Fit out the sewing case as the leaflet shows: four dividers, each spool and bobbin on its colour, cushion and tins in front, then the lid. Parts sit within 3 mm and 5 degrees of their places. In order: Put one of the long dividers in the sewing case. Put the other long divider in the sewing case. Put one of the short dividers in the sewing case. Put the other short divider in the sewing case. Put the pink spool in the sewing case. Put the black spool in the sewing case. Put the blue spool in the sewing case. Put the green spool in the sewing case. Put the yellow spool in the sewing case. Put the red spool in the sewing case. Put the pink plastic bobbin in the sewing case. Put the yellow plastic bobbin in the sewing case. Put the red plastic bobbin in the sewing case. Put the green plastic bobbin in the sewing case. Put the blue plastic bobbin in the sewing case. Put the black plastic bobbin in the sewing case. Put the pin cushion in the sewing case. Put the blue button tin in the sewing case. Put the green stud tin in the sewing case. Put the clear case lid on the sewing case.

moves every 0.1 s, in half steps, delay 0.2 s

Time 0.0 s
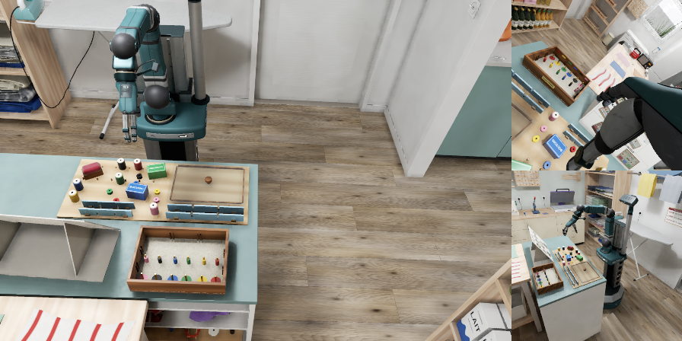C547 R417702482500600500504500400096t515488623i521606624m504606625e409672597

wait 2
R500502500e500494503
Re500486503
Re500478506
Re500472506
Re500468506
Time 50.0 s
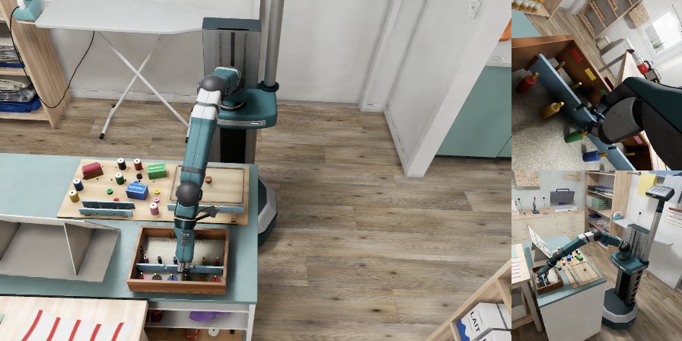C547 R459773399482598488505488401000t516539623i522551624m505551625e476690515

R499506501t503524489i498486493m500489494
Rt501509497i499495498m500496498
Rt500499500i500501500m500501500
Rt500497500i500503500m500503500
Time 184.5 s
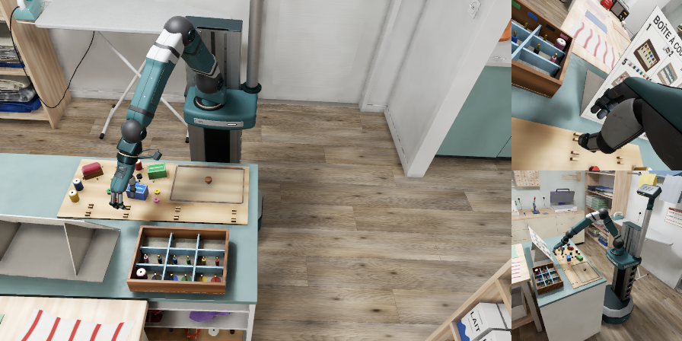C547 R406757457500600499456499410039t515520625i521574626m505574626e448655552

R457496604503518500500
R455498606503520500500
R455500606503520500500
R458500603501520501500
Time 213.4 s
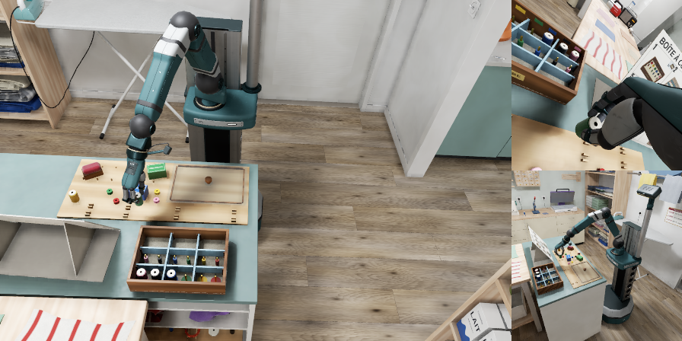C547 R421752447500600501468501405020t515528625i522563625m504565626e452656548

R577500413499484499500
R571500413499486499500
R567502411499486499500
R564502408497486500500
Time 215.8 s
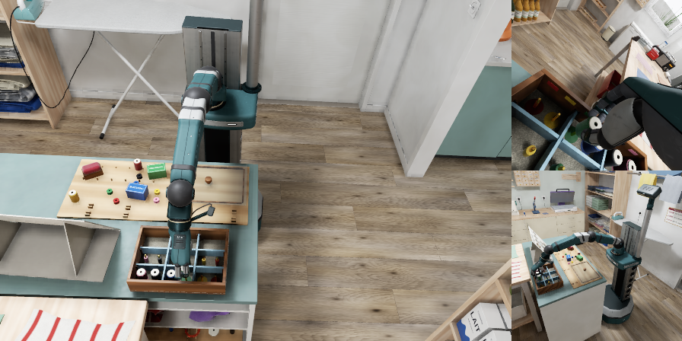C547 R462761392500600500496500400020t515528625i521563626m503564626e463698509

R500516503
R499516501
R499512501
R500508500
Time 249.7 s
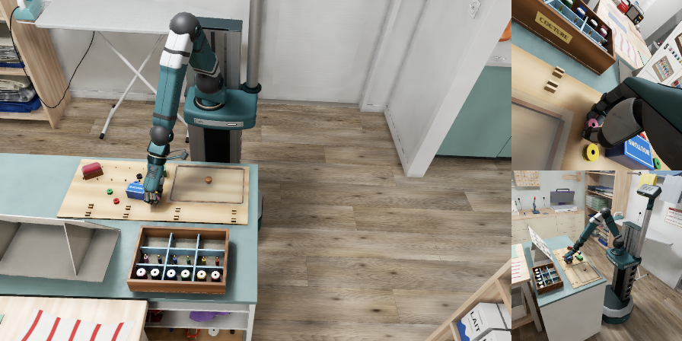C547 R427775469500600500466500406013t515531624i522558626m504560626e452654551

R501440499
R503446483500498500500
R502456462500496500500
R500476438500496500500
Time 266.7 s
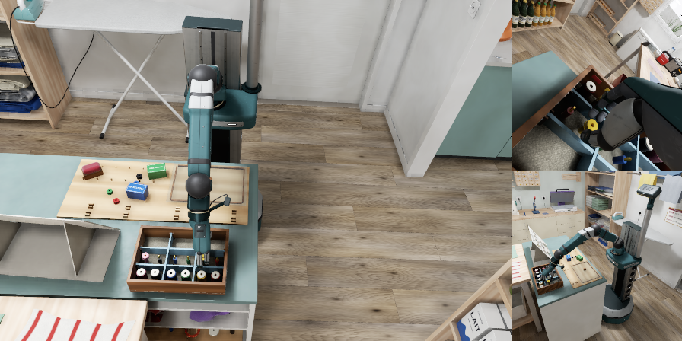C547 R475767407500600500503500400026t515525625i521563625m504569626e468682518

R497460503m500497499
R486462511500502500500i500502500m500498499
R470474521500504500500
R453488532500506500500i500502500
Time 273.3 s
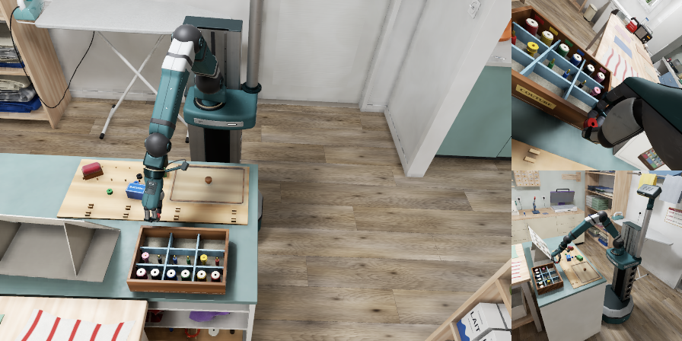C547 R439759435500600501481501402013t515531625i521560625m504558626e456661538

R597498444499482499500
R595500443499484499500
R595504443499484499500
R592504443499484499500
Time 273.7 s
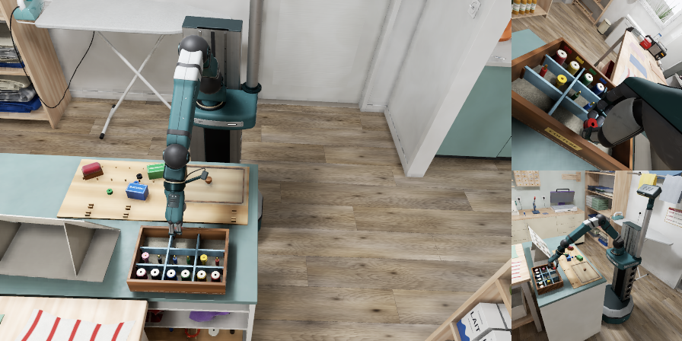C547 R458759423500600500493500400013t514531625i521560625m504558626e462667531

R587502448500486500500
R579502452499488499500
R570502459499490499500
R557504464499492499500
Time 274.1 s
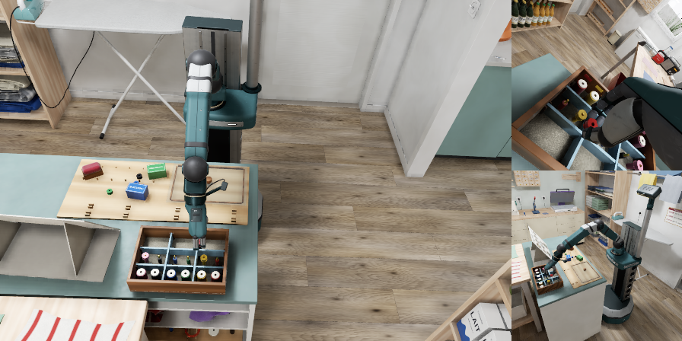C547 R476759412500600501503501400013t514531625i521560625m504558626e468675523

R538516473500494500500
R526528483
R513528493497498500500
R504518499
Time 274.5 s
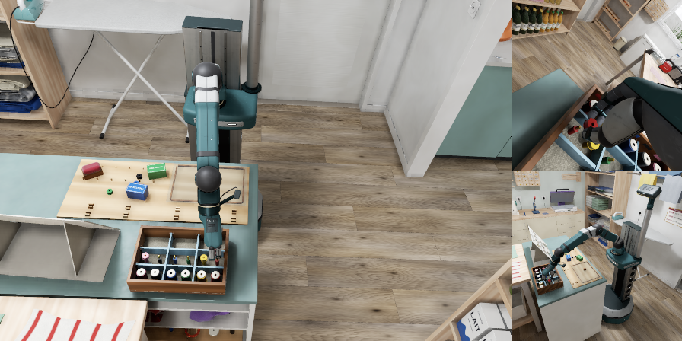C547 R485762406500600501508501400013t514531625i521560625m504558626e471681518

R501510501
hold
Ri499496499m500495497
hold
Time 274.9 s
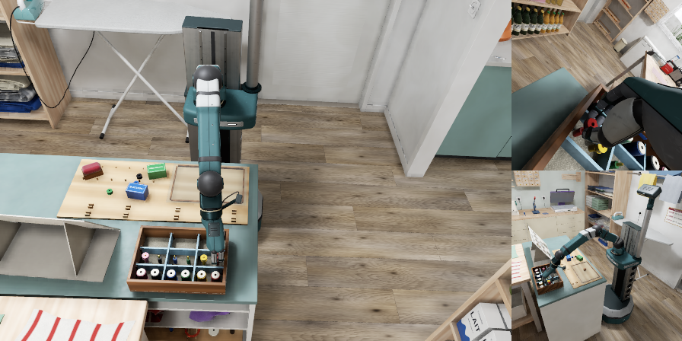C547 R485765406500600500508500400013t514531625i521560625m504558626e472682518

hold
R499502501
R499504504
R499506504
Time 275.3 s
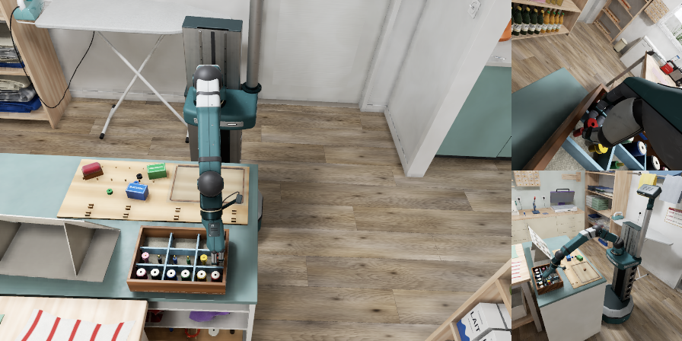C547 R485765406500600500508499400013t514531625i521560625m504558625e472682518

R499506501
R499506501
R499506501
hold
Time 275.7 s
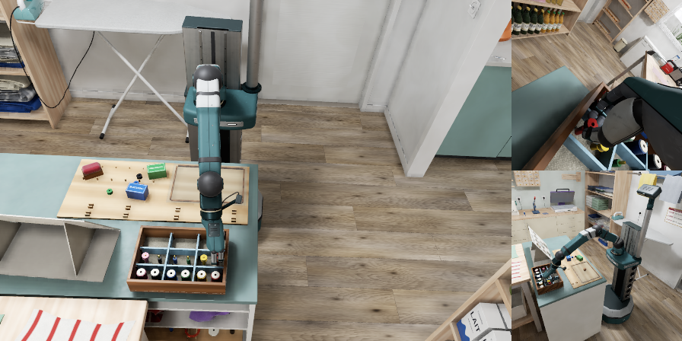C547 R485766407500600499508499400013t514531625i521560625m504558625e472682518

hold
hold
hold
R499504501
R499508501
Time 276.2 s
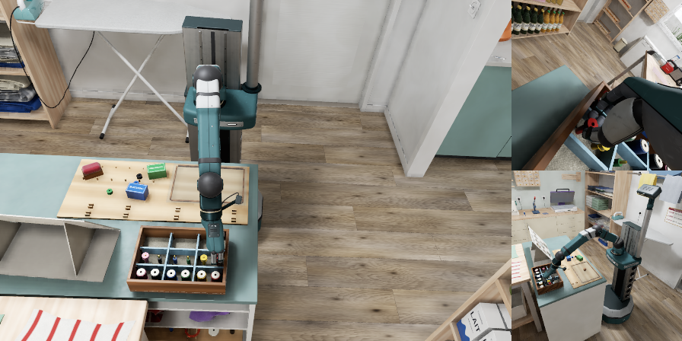C547 R485767407500600499508499400013t514531625i521560625m504558625e472682518

R499510501
R500508500
R500508500
R500506500
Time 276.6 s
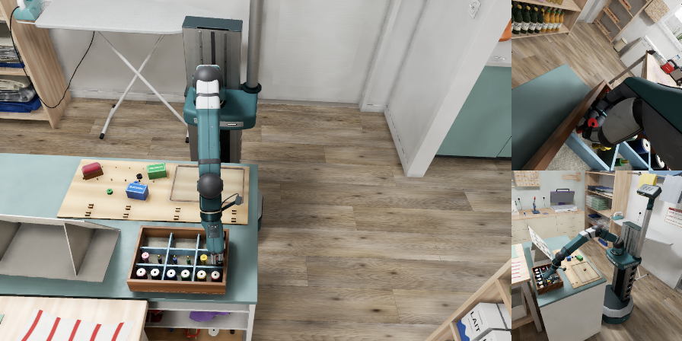C547 R485768407500600499508499400013t514531625i521560625m504558625e472683517

hold
hold
hold
Rt500504499i500497499m500497499
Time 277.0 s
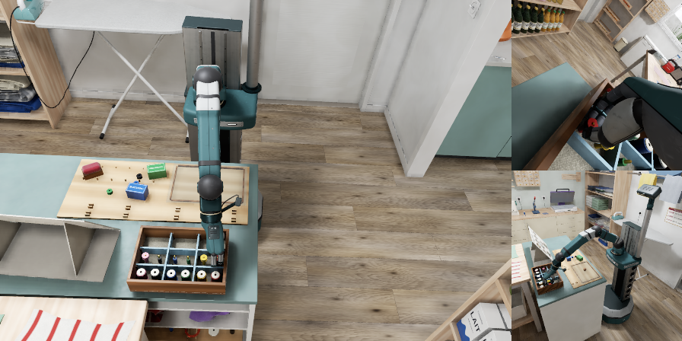C547 R485769407500600500508499400013t514531625i521560625m504558625e472683517

Rt500501500i500499500m500499500
Rt500498500i500502500m500502500
Rt500496500i500505500m500504500
Rt500495500i500506500m500508500
Rt501497500i500505500m500507500
Ri500502500m500504500
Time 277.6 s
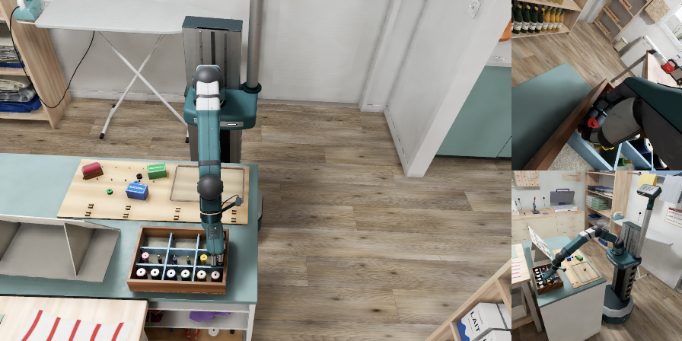C547 R485769407500600499508499400019t514528625i521563625m504561626e472683517

Rt501499499
Ri500499500m500502500
Rm500503500
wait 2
R499492501t500498501m501502501
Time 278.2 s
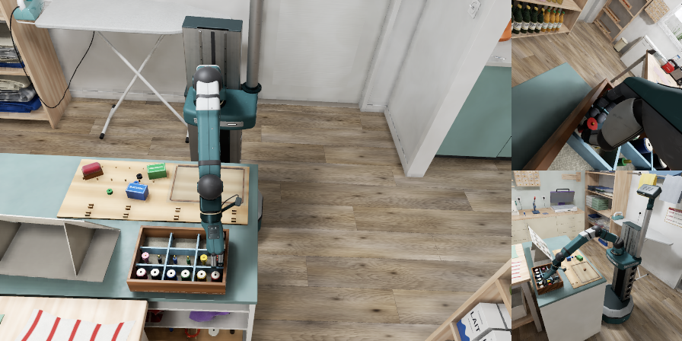C547 R485769407500600499508499400023t515528624i521566625m504566624e472683517

R499482501
R500472500t500499501
R500468500t500501500m500499500
R496464504m499499500
R487460510500502500500i500501500
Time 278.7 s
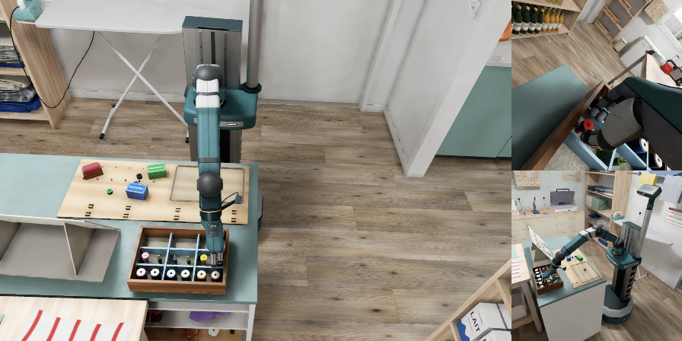C547 R485765407500600499508499400025t515526625i521566625m505567625e472681518

R470470521501504499500
R450488532503508500500t500499500
R433496543500510500500
R423498553500512500500i500501500m500501500
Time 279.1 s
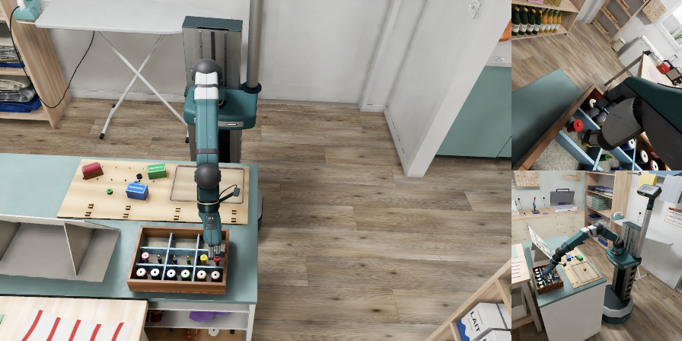C547 R480759410500600500506500400024t515527624i521567625m504567625e469675522

R418498559500514500500
R415500559501516499500t500499500i500501500m500502500
R412500562503516500500
R408498566501516501500t500499500i500501500
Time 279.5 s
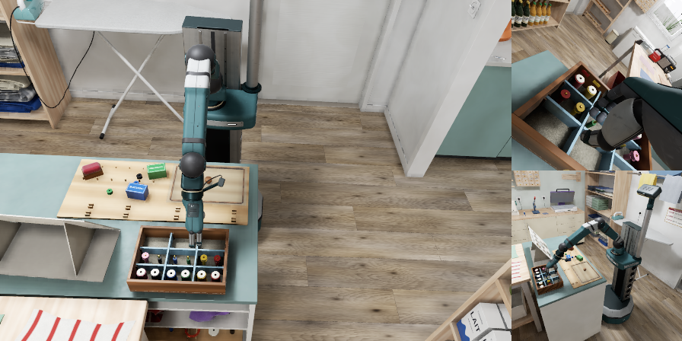C547 R465759421500600499497499400026t515526624i521568625m504567625e463667531

R405496566501516501500
R403498564501518501500t500499500i500501500m500501500
R403500562501520501500
R403504562500520500500i500501500
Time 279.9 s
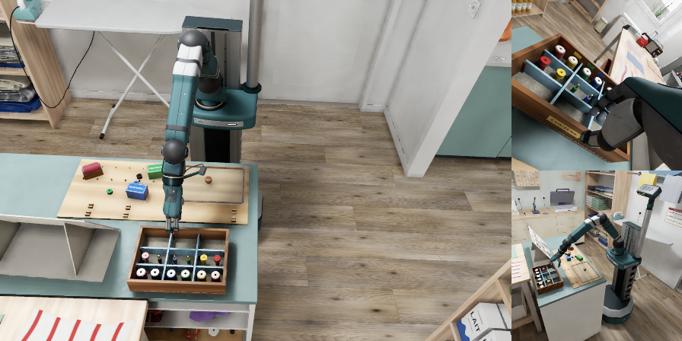C547 R446758434500600500485500401028t515525624i521568625m504569625e458660540

R403502562501520501500
R403500562501520501500
R405500566501520501500
R406500567501522501500t500499500
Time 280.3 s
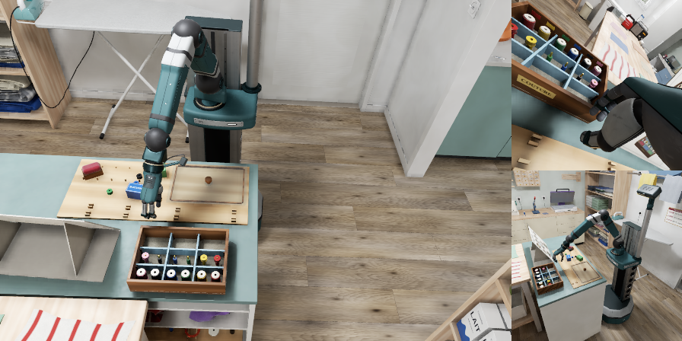C547 R427758447500600499471500404030t515525624i521569625m504569625e452657547

R405500566500522500500
R402500563501522501500
R403502562501522501500
R408502560500522500500
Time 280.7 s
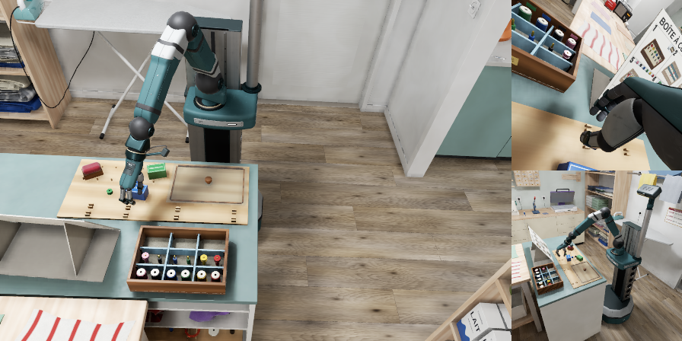C547 R408759460500600499456499410030t515524624i521570625m504569625e448654553

R418500556500520500500
R429502550500516500500
R443512542501514501500
R456526532500510500500
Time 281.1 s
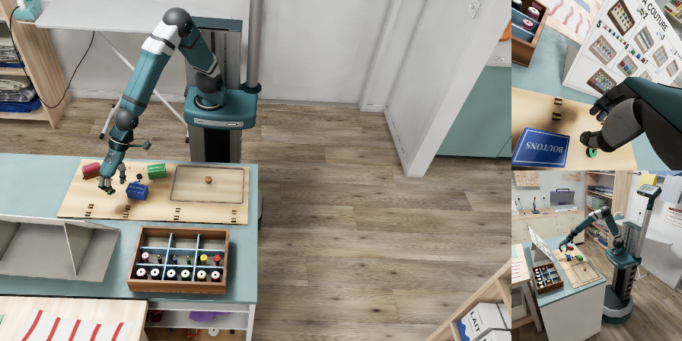C547 R391759471500600499443500418030t515524624i521570625m504569625e444654556

R470536518500506500500
R484542507
R494542500
R499540499
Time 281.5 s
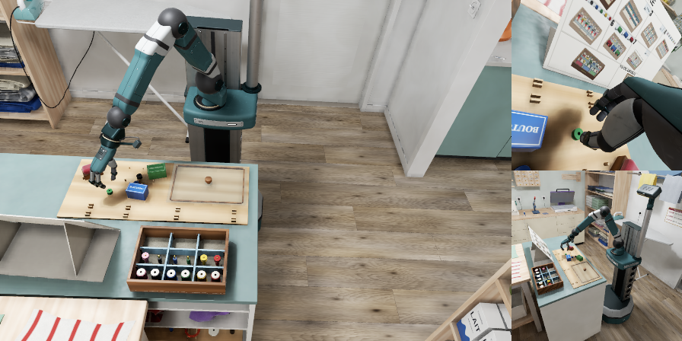C547 R383764476500600499438500421030t515524624i521570625m504569625e439656554

R500538500
R500536500500500500500
R500530503
R500522503
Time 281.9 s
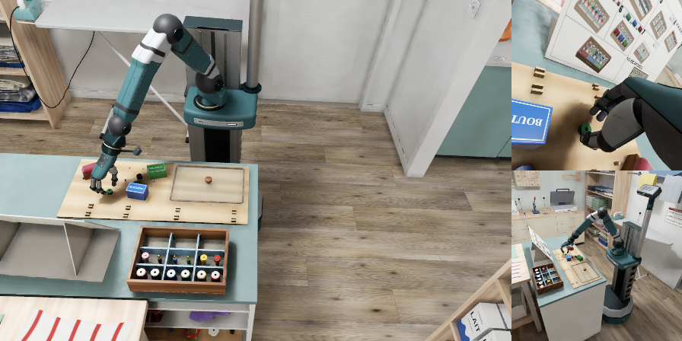C547 R383773476500600500438500421030t515524624i521570625m504569625e436659551

hold
hold
hold
Rt501505500i500495500m500495500
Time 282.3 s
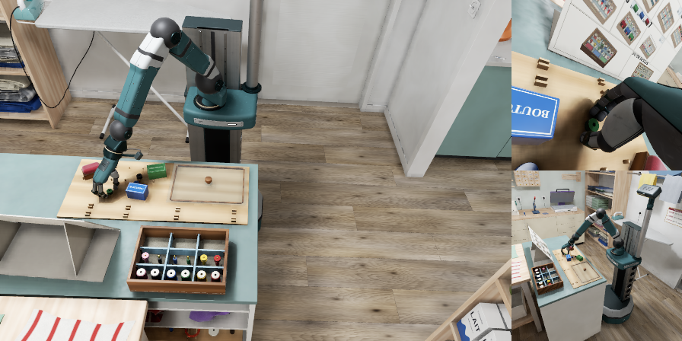C547 R383776476500600500438500421030t515524624i521569625m504569625e435660549

hold
Ri500495500m500495500
Rt500505500i500495500m500495500
Rt500505500i500495500m500495500
Rt500506500i500495500m500494500
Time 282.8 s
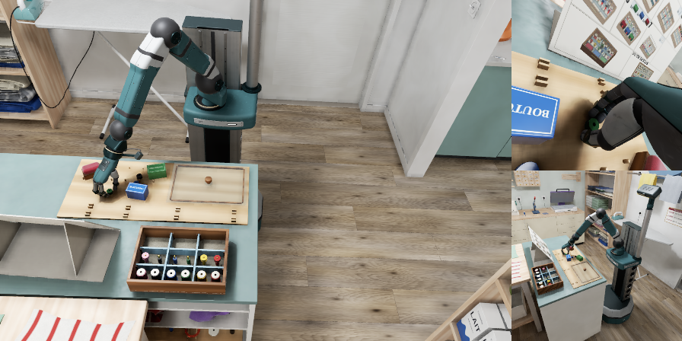C547 R383776476500600500438500421022t515527625i521564625m504564625e436660549

Rt500506500i500494500m500494500
Rt500502500i500494500m500499500
Rt500502499
R500498500t500508498i500498499m501497499
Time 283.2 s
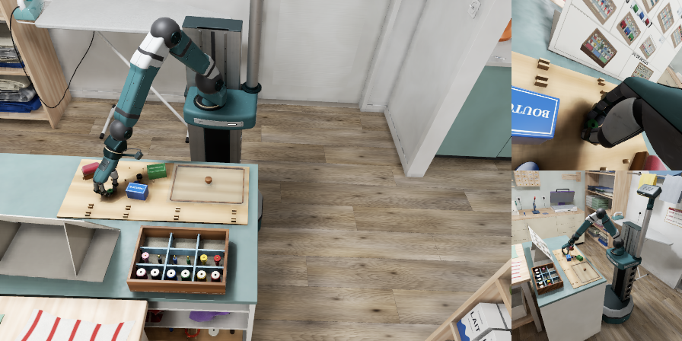C547 R383776476500600500438500421015t515529626i521558626m504559626e436660550

R499490501t501513497i500497498m501495498
R499474501t501511497i500498498
R500456500t500508498m500495498
R503444497
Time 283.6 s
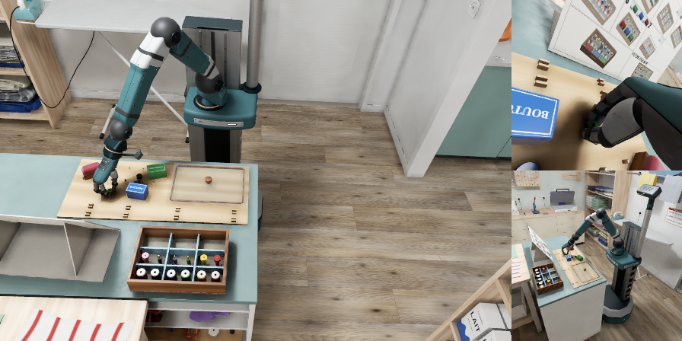C547 R383775476500600500438500421012t515531625i521557625m504559626e436659551

R506436497
R516442487500496500500
R528456472500490500500
R546474455500486500500
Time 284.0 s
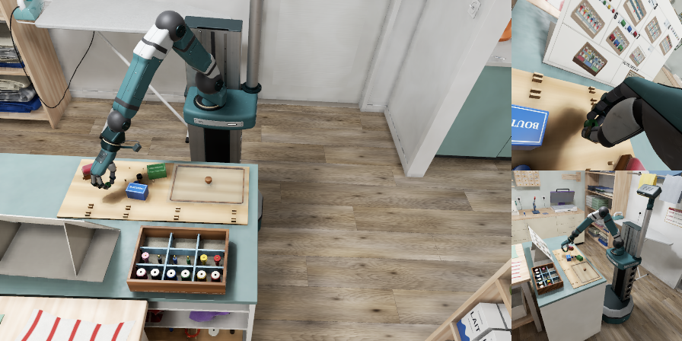C547 R384763476500600499438500421012t516531625i521557625m504559626e441655556

R561488442501484499500t500508498i499496499
R573496434501480499500
R580500427500478500500m500494498
R583502424500478500500t500509498
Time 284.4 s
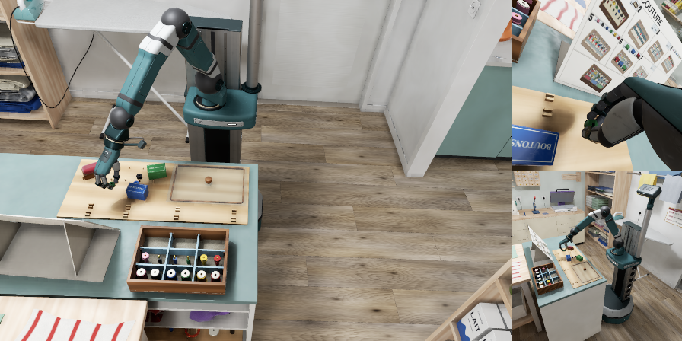C547 R394758467500600500447500415012t516531625i521558625m504559626e445655553

R585504424499480499500m501494497
R585502424499480499500
R584502426497480500500
R587502428500480500500t500510497m500495498
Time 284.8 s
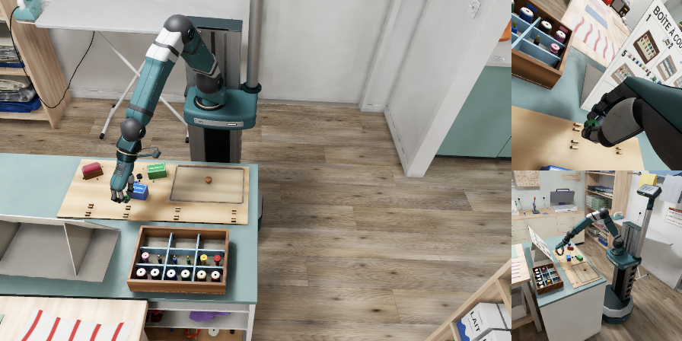C547 R410759451500600501460500408012t516531625i521557625m504559626e448658546

R590500428499482499500
R591498427499482499500
R591496427499482499500
R590496426499482499500
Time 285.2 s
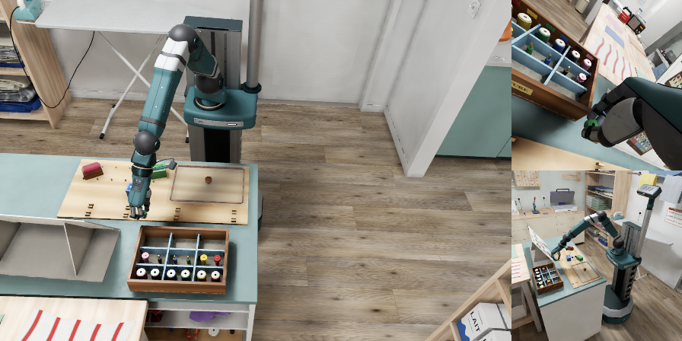C547 R428759437500600500473500404012t516531625i521557625m504559626e453662538

R588498424499482499500
R585500427500484500500
R578502434499486499500
R570502442497488500500
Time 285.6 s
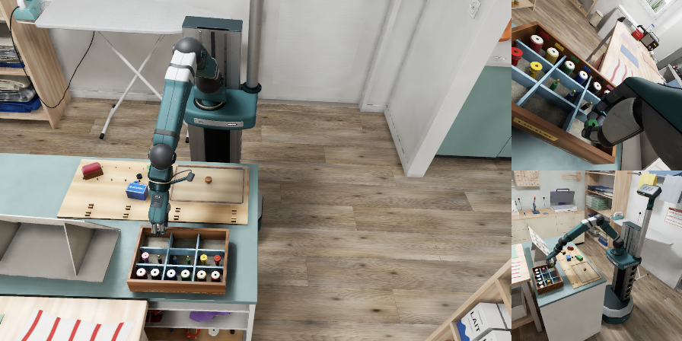C547 R446758421500600501486501401012t516532625i521557625m504559626e458669528

R560502449497490500500
R548508458499492499500
R533522471
R518528485500498500500
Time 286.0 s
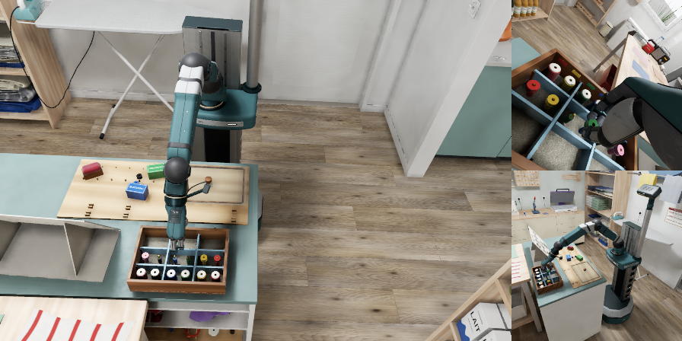C547 R459759410500600500494500400012t516532625i521557625m504559626e462677521

R506526494
R501516499t499509498
R500508500497500500500
hold
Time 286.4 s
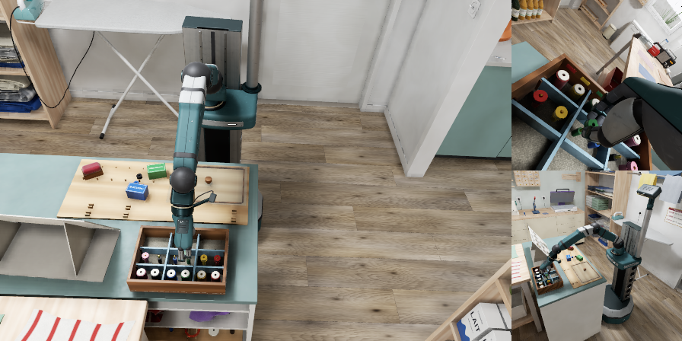C547 R462764407500600501496501400012t516532625i521557625m504559626e463681518

hold
hold
R501502501
R500504503
R500506503
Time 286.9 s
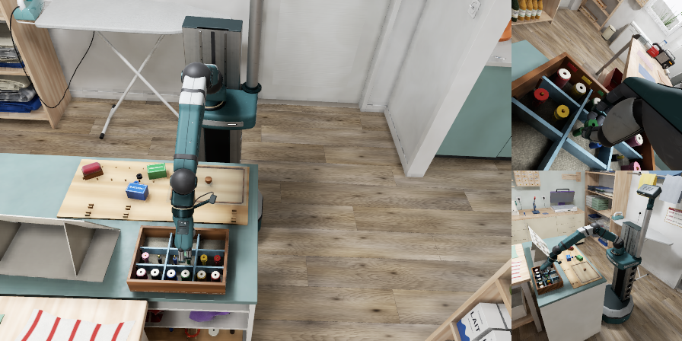C547 R462765407500600500496500400012t515531625i521557625m504559626e463680519

R500506503
R501506501
R501506501
R500508500
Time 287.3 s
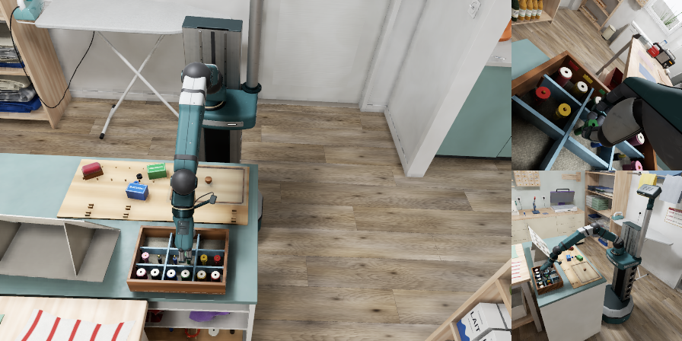C547 R463766407500600500496500400012t515531625i521557625m504559626e463680519

R500508500
hold
hold
hold
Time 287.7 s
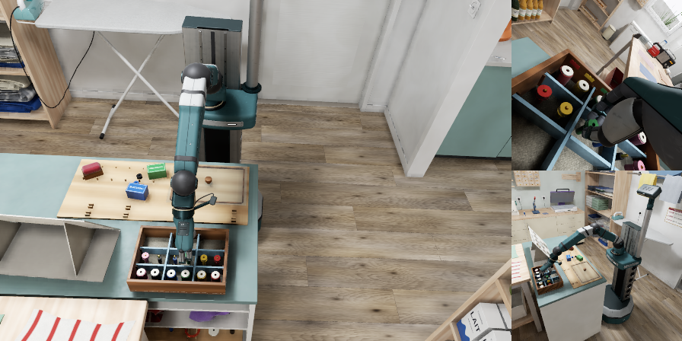C547 R463767407500600500496500400012t515531625i521557625m504559626e463681518

R501504501
R501508501
R501512501
R501510501
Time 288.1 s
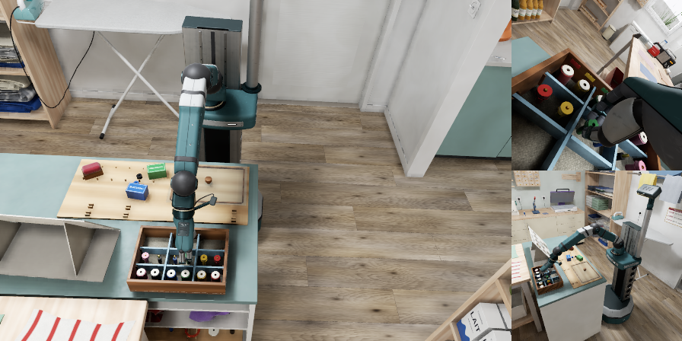C547 R463768407500600499496499400012t515532625i521557625m504559626e463681518

R501506501
hold
hold
hold
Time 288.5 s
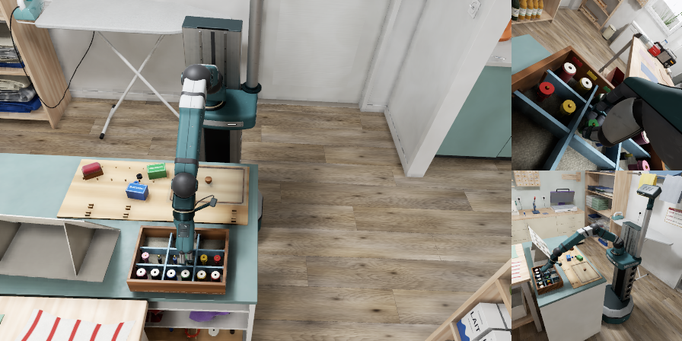C547 R463769407500600499496499400012t515532625i521557625m504560626e463682518

Rt500504499i500498500m500497499
Rt501500500i500499500m500499500
Rt500498500i500502500m500502500
Rt500496500i500504500m500504500
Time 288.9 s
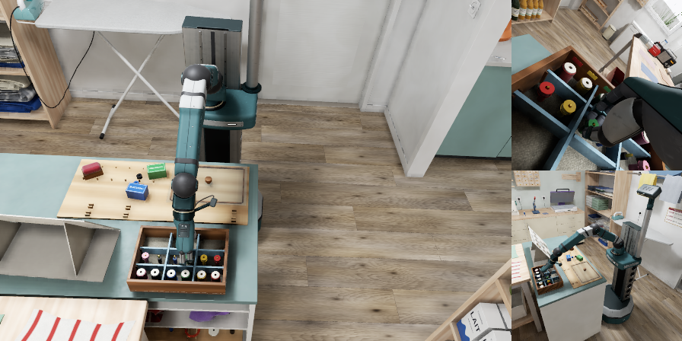C547 R463769407500600499496499400013t515531625i521558626m503560626e463682518

Rt500494499i500508499m500507499
Rt500496500m501506499
Rt501498500i500504500m501503499
R499500501m500501500
